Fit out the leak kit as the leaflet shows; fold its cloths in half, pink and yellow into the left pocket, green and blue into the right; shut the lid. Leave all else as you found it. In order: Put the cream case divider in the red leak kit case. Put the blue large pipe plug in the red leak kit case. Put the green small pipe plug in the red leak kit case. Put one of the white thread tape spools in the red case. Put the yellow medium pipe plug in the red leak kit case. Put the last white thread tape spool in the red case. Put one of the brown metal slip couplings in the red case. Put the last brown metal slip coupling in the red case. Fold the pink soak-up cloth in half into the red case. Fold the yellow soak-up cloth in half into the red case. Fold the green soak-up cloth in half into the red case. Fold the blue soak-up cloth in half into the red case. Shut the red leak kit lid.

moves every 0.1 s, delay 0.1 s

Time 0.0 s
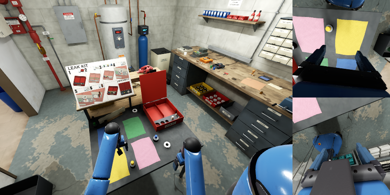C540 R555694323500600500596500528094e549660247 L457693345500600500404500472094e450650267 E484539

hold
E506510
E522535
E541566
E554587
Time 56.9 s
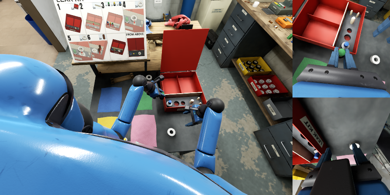C560 R563684312470595505504506400069e560651237 L532673352563577513520500402020e462653275 E526560

R472511478497499497500 L537501499500504500500
R471511480498499497503 L537501499500504500500
R472511482498499497500 L537502499500504500500
R474511484498499497500 L534503499500504500500
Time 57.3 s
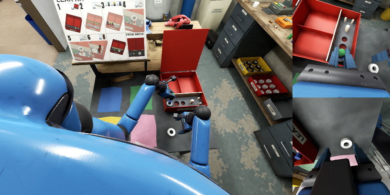C560 R550689303476597501505502400075e556653226 L549674352563577509514500401020e468652282 E526560

R479509489498499498500 L526503499
R487506493 L516502499500501499500
R494502497
R498500499500500500504 L501499500
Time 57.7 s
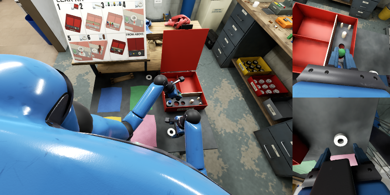C560 R542693298479598499506500400075e555653221 L558676351564577507511500401020e473650286 E526560

hold
hold
hold
hold
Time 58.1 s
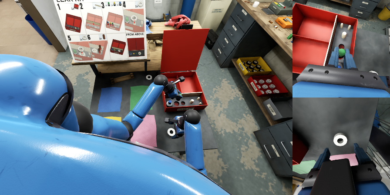C560 R542693298479598499506500400079e555653221 L559675351564576507511500401020e473650286 E526560

R500499500500500500497
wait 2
R500504500 L505500499
R500509500 L512500499
R501512499 L518503500
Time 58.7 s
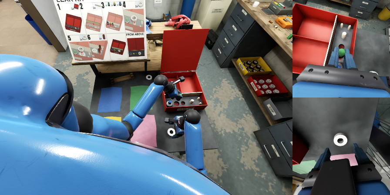C560 R542693299479598499506500400076e555653221 L559675351564576507511500401020e474650286 E526560

R501513499500500500497 L520507500
R500514500 L518511499
R500515501 L515515499
R500515500 L510519499
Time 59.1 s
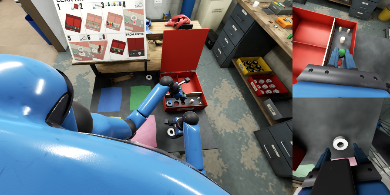C560 R542699298479598498506500400073e555653220 L567678351564577507511500401020e477648288 E526560

R500513500500500500497 L506520500
R500510500500500500507 L502516500
R500508500 L500511500
R499504500 L500506500
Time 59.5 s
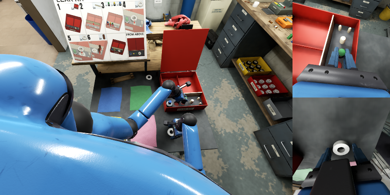C560 R542705299479598498506499400070e555653219 L571687351564576507511500401020e479648289 E526560

hold
hold
R500500500500500500470
hold
hold
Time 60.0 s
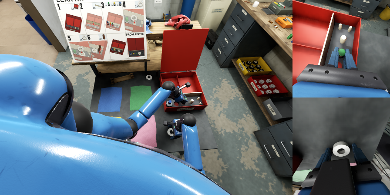C560 R542706299479598498506500400070e555653219 L571688351564576507511500401020e478648289 E526560

hold
hold
hold
hold
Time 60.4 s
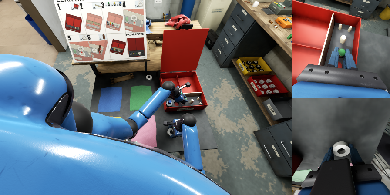C560 R542706299479598499506500400051e555653219 L571688351564576507511500401020e479648289 E526560

hold
L500501499
L501502499
L501503499
L501504499
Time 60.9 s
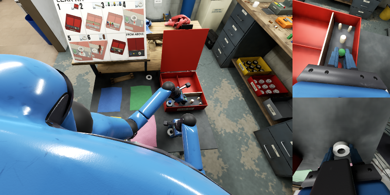C560 R542706299479598498506500400051e555653219 L571689351564576507511500401020e479648289 E526560

L500505499
L499504499
L499504500
L500500500500500500500
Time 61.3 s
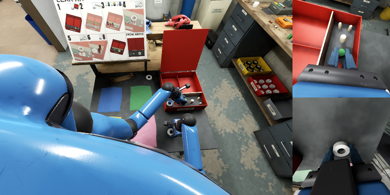C560 R542706299479598498506500400051e555653219 L571690351565576507511500401020e478648288 E526560

hold
hold
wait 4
L499499500
L499498500500501501500
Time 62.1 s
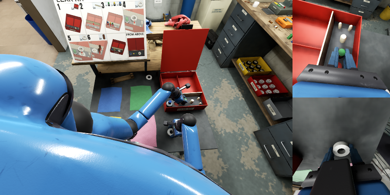C560 R542706299479598498506500400051e555653219 L571690351564576507511500401020e478648288 E526560

L499499500
L500501501500500500500
L500503500
L500504500
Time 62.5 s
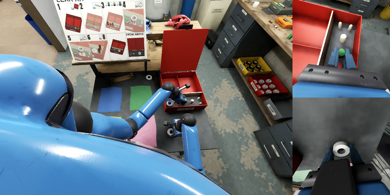C560 R542706299479598498506500400051e555653219 L571691351564577507510500401020e479648289 E526560

L500504500
L499504500
L499504500
L500506500
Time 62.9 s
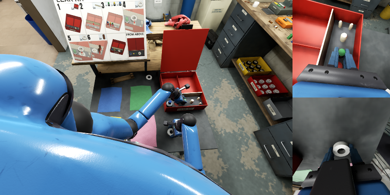C560 R542706299479598498506500400051e555653219 L571692351564576507510500401020e478648289 E526560

L500506500
L500504500
L500503500
L500503499
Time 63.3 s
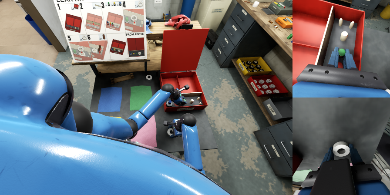C560 R542706299479598498506500400051e555653219 L571695351564576507510500401020e479648289 E526560

L500500500
hold
hold
hold
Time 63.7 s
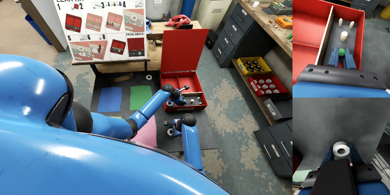C560 R542706299479598498506500400051e555653219 L571695351564576507510500401020e479648289 E526560

hold
hold
L500500500500500500514
L500500500500500500512
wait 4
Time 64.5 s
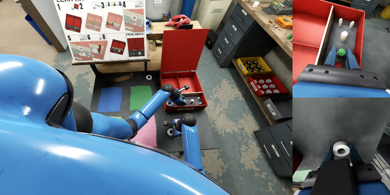C560 R542706299479598498506500400051e555653219 L571695351564576507510500401032e479648289 E526560

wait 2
R503494501 L499489499
R507487502 L495478498500500500503
R512482503 L485473497500499502500
R517481503 L475473495499499504505
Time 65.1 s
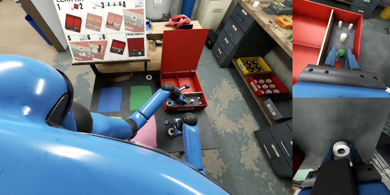C560 R544704299479598499506500400051e555653220 L570690351564576507510500401032e478649288 E526560

R522483506 L467478490499499504500
R524486508 L461486485499498505500
R525488509 L459492482499498506500
R526489509 L460495480499498505503
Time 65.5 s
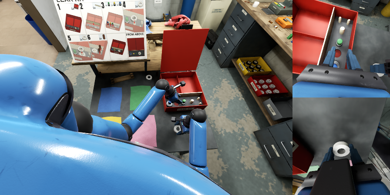C560 R553696302478598498506500400051e556653224 L556680346559580508513500401037e471651282 E526560

R526490510 L460499478499499506500
R525492510 L460501477499499507500
R526494512 L460502476500500507500
R526494513 L460504476500501507500
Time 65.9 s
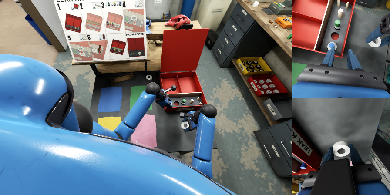C560 R564692306479598498506500400051e558653231 L538679337552585508515500401040e462653272 E526560

R526495514 L461506474499501508500
R526496514 L462506472499501509504
R526497514 L463507472500502508500
R525498512 L463508473500502508500
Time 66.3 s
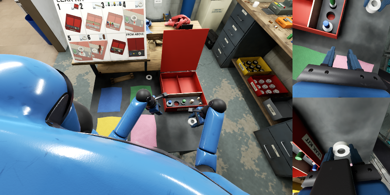C560 R576690312479598498506500400051e562651239 L521681326542591507514502401040e453653260 E526560

R520499509 L463507473500501508500
R514499507 L464507473500501508505
R507499504 L463506473499501508500
L462505472499501508497
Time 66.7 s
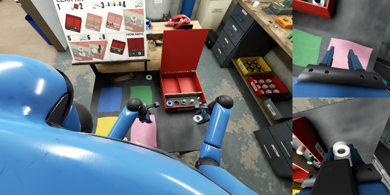C560 R585690316479598498506500400051e566649245 L505684314531595507511503401045e444650246 E526560

L462505472499501509500
L463505471498501510500
L463504471497501510500
L463503471498501509500
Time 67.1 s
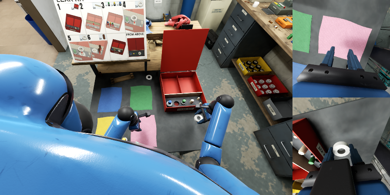C560 R586689317479598498506500400051e567649246 L488686302518598505510503400042e437643232 E526560

L463503470498501509500
L465503470498502509500
L472502477498501508500
L481501486498500505500
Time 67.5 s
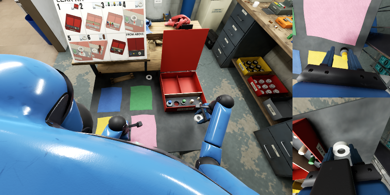C560 R585689317479598498506500400051e567649246 L472688288505600501507501400042e432634217 E526560

R500500500 L491500494499500503500
hold
hold
hold
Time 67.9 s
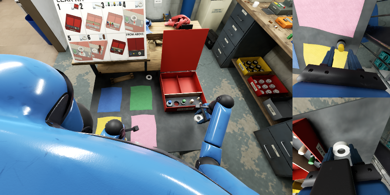C560 R585689317479598498506500400051e566649246 L467688285500600500507500400042e431631213 E526560

L500503500500500500503
L500507500500501500496
L500510500
L500513500500500500493
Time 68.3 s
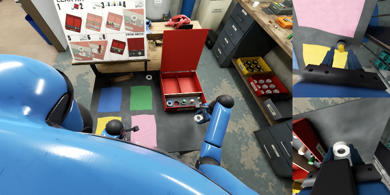C560 R585689317479598498506500400051e567649246 L467690285500600500506500400042e431631214 E526560

L500514500
L500513500500500500490
L500510500
L499507500
